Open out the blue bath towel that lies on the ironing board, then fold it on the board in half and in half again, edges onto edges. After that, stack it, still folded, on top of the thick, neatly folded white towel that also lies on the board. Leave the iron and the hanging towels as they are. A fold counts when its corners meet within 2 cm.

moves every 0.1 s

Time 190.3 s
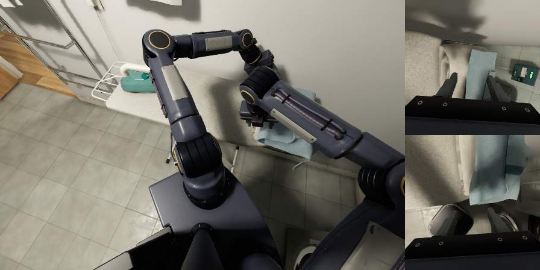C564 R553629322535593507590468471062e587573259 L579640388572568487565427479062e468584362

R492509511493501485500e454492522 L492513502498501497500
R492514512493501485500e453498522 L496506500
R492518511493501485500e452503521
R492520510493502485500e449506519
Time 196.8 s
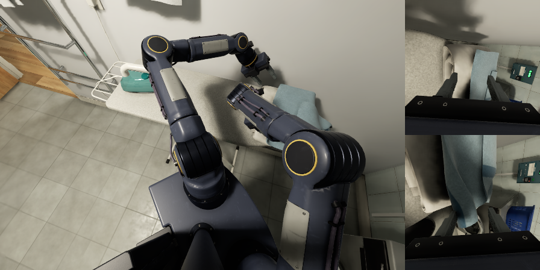C564 R574646322570568477564426479064e551568270 L577642388573567485564426479062e466589362

hold
hold
hold
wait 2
R500502499501500504492
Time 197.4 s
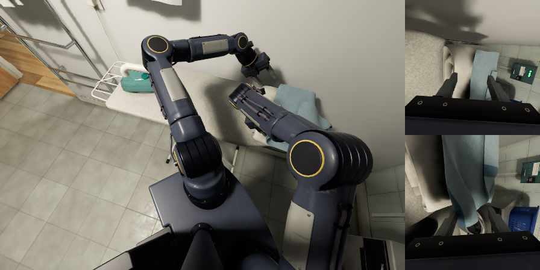C564 R574646322568569478566428478064e553567269 L577642388573567485564426479062e466589362

R501503499502500508500
R502503498504500512500
R501505498505500515500
R500505499505500517500
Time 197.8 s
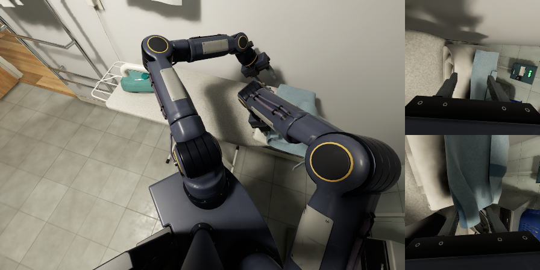C564 R574647321556581482577441475056e560563265 L577642388573567485564426479062e466589362

R500505499506500517500
R500505500506500517500
R499506500505500517500
R499506500505500516500
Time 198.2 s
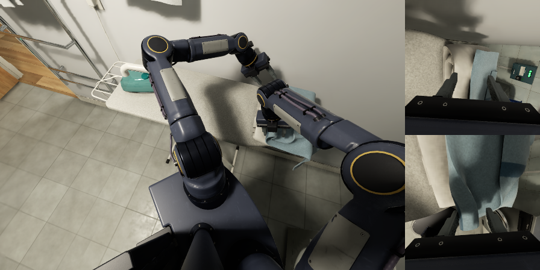C564 R574650322533594489589465471056e572561260 L577642388573567485564426479062e466589362

R500504499505500514500
R499503499504500511500
R499503499502500507500
R499501499501500504500
